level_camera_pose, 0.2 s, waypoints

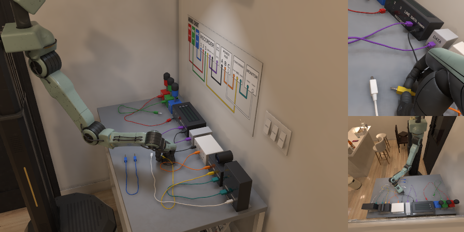R -73 1091 1360, -14 98 13, 64 -1 77, 0, tips 22 42 128, 25 67 131, 8 54 76, -13 52 67. Base. Camera 1894, -1 52 85, 100 1 0
R482773590486598513564499577000t500500500i500500500m500500500r500500500 B500500500

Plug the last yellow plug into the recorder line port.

R482771590t502515492i503485491m500499501 B500500501
